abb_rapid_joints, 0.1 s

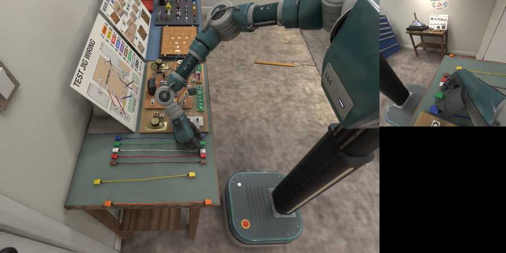R joints 61 35 -102 70 -49 67 116, 391 -82 799, -60 0 -80, 1 100 0, 15, tips 15 26 125, 15 69 126, 6 44 74, -10 40 66, -22 39 59. Torso joints 775. Base. Camera 455 369 1550, -3 -57 -82, -100 3 1
MoveAbsJ [60.8,35.4,-101.6,70.0,-48.6,66.5,115.8], vmax, fine, tool0;
g_MoveTo 14.8;
Set_thumb [15.1,26.5,124.6];
Set_index [14.5,68.7,125.5];
Set_middle [6.3,43.8,74.1];
Set_ring [-10.0,40.3,65.6];
Set_little [-21.5,38.9,59.5];
Set_torso [775.0];
Set_base [0.0,0.0,0.0];

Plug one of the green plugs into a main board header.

MoveAbsJ [60.8,35.4,-101.6,70.1,-48.6,66.5,115.8], vmax, fine, tool0;
g_MoveTo 15.8;
Set_thumb [14.6,25.2,124.8];
Set_index [14.5,67.7,125.5];
Set_middle [6.3,43.7,74.1];
Set_ring [-10.5,40.3,65.8];
Set_little [-21.4,38.9,59.6];
Set_base [0.0,0.1,0.0];
